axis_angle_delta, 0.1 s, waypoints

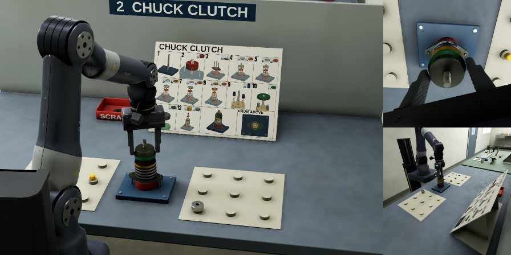R 418 -164 135, 0 0 -100, -24 97 0, 60. Base. Camera -1091 -385 1012, 88 5 -47, 6 -100 0

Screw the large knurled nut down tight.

position: 0.1 -0.1 0.1; rotation: -0.22 -0.08 -0.97 0.6; gripper: 6.1
base: 0.0 0.0 0.0
